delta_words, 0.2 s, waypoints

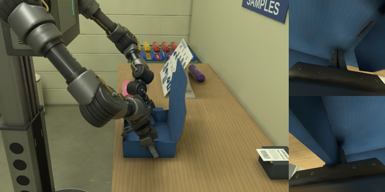R 65 737 989, 42 91 2, -2 -1 100, 10. L 59 739 1257, 39 91 13, -27 -2 96, 3. Base. Camera 757, 1 43 90, 100 -3 0

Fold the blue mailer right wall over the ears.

R right 4 down 18 near 1 ccw 1 tipright 2 close 1 L up 3 tipleft 1 open 15 B500500500
